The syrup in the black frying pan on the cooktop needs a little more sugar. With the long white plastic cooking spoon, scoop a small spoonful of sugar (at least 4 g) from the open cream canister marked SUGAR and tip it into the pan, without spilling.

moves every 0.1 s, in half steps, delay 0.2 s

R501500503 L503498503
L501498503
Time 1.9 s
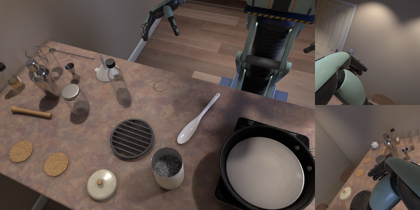C556 R486651426496547412401511511096t515488623i521606624m504606625r487607622e478656535 L596635368420547462476533591096t515512623i521394624m504394625r487393622e691668387

R500498504i501500500r500489501
Ri502500500m501500500r500458494 L500498504
Rm502500500r502436467
Ri502500500m502500500r503447447
Rr502475456
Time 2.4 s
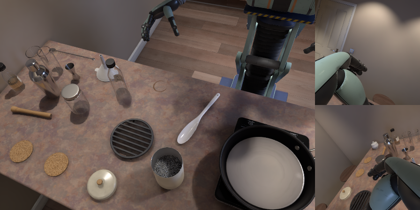C556 R486651426496547412401511511096t515488623i522605624m504606625r487592623e478657535 L596635368420547462476533591096t515512623i521394624m504394625r487393622e691668388

Rr501495477
Rr500499493
Ri500498501r500500495
R506502496504502500500t500504501i500497501m500496500r500501496
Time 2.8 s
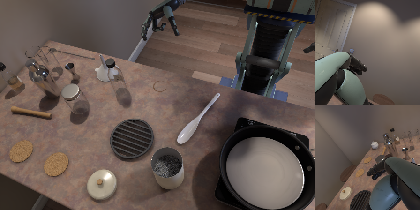C556 R486651426496547412401511511096t515488623i524605624m506606625r490540572e478657535 L596635368420547462476533591096t515512623i521394624m504394625r487393622e691668388

R513508484511506496500t500506502i500494502m500497501
R525522467518510493500t500516504i499490503m500492501r500500497
R533542453525514491500t500500501i500498500m500498500r500500499
R540550454527516492500t500500499i500497499m500496499e506516359
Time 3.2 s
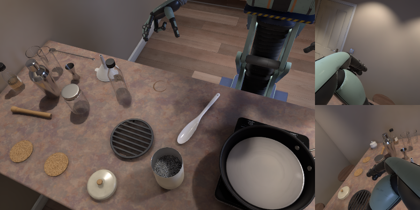C556 R487652425495550414402512513096t515491624i524602625m506604625r490540566e477659529 L596635368420547462476533591096t515512623i521394624m504394625r487393622e691668388

R540550463525514493500t500499498i500496498m500495499r500500501e508490395
R540546474523512492500t500506499i500492499m500491499e511458420
R539550480523512492500t500510500i500490500m500490500e511442433 Le497508501
R537550479523514492500t500511500i500490500m500489500e516434433 Le497504501
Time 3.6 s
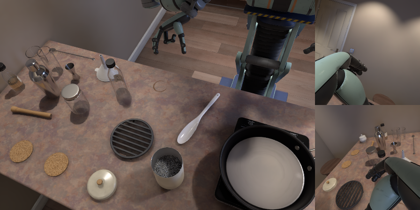C556 R494663415490566425404514525087t515495624i524596626m506598625r490540565e477661504 L596635367420547462476533591096t515512623i521394624m504394625r487393622e691668388

R540562474527514492500t500511500i500489500m500489500e526446420
R542570464530516491500t500511500i500489500m500489500e534464406
R543574460531516489500t500511500i500489500m500489500e540478402
R544578458531516489500t500511500i500493500m500489500e546482402
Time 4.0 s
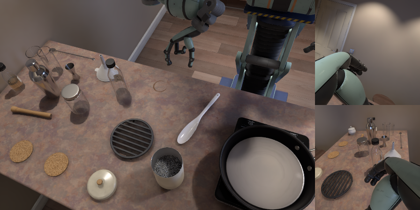C556 R502675410487579440408513537062t515507624i523583625m506585625r490540566e480648491 L596635368420547462476533591096t515512623i521394624m504394625r487393622e691668388

R543578460529516489500t500510500i500495500m500495500e555480404
R543580462529516489500t500503500i500496500m500495500e563480405
R541580461528514490500t500503500e571484406
R541582461527514492500t500504499i500497499m500497499e580494406
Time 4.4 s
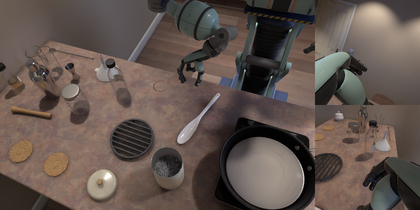C556 R511693401487591461415510551038t515520624i523573625m506573625r490540566e489643472 L596635368420547462476533591096t515512623i521394624m504394625r487393622e691668388

R534576467523512492500t501516496i499492498m500492498r500501498e577502418
R525564478516508494500t500501500i500501500m501500500r500501500e563516436
R516542489509506495500t500505499i500498500m500498500e540528458
R507518499t499492502i501504501m500504501r500500501
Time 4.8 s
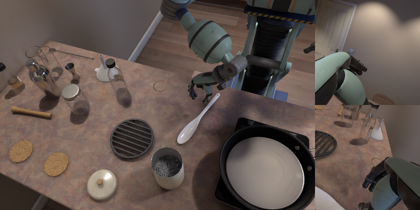C556 R519711394490598481421503561027t515526623i523568625m506569624r490540565e504639455 L596635368420547462476533591096t515512623i521394624m504394625r487393622e691668388

Rm500502501
R500498504500498500500
R503498503
Ri500501500
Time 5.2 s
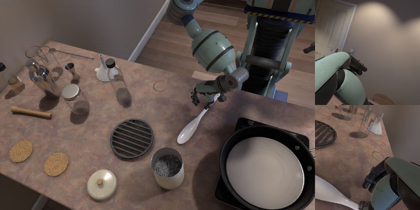C556 R521716392491599485423503564028t515526624i524568625m506569625r490541566e507641451 L596635368420547462476533591096t515512623i521394624m504394625r487393622e691668388

hold
hold
R501496507
hold
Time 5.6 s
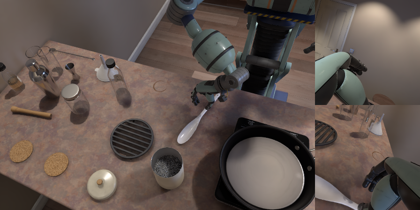C556 R521716392491599486422502563032t515523624i524570625m506570625r490541566e507641451 L596635368420547463476533591096t515512623i521394624m504394625r487393622e691668388

hold
hold
R505520498511502496500
R509544493520502493500
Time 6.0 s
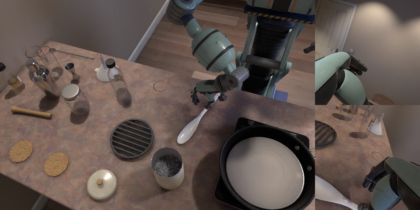C556 R521716392491599486422502563032t515523624i524570625m506570625r490541566e507641451 L596635368420547462476533591096t515512623i521394624m504394625r487393622e691668388

R511552494520500493500
R508544497512500497500
R504534502505500498500
R502524505
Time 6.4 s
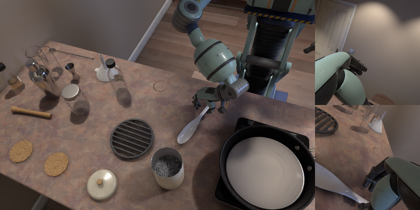C556 R522725391495600498423498564032t515523624i524570625m506570625r490541566e511647447 L596635368420547462476533591096t515512623i521394624m504394625r487393622e691668388

R500512504
hold
hold
hold
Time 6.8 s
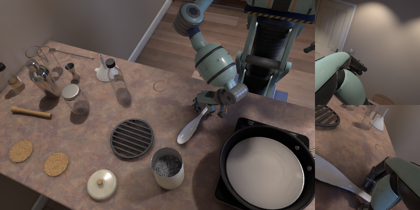C556 R523729391496600499423498564032t515524624i524570625m506570625r490541566e513650446 L596635368420547462476533591096t515512623i521394624m504394625r487393622e691668388

R500502504
R500498504t500501500i500499500m500498500
Rt500504500i500496500m500495500
Rm500495500
Rt500504500i500496500m500495500
